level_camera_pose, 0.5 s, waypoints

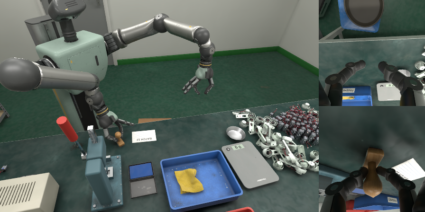R -208 717 587, 37 89 -26, 55 1 83, 12, tips 0 -15 145, 23 103 129, 0 15 147, -23 99 132. L 243 596 814, 2 98 -18, 100 -1 7, 22, tips 0 21 145, 23 -102 129, 0 -19 147, -23 -102 129. Camera 759, 0 65 76, 100 0 0
R448679397537589474555501583012t500500500i500500500m500500500r500500500 L561649454502598482600499507022t500500500i500500500m500500500r500500500

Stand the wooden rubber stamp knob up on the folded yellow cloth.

R448679397537589474555501583000t500512494i500491508m500481491r500493506 L561649454502598482600499507023t500501500
